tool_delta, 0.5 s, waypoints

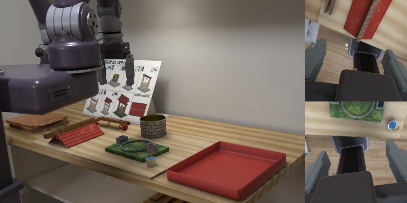R -129 193 1205, 0 100 0, 89 0 -46, 94. L -377 225 1416, 0 100 0, 89 0 -46, 94. Base. Camera 460, -1 22 98, 100 7 0

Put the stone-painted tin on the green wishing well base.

R507505503500499500500 L506505502500499500500 B569451384
